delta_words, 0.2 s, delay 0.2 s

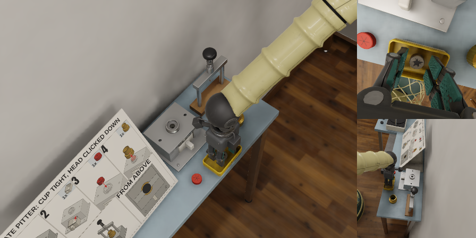R 34 1077 513, 0 100 0, 67 0 74, 42. Camera 1118, -7 86 50, 100 9 0

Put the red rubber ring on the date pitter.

R up 25 near 1 tipaway 0
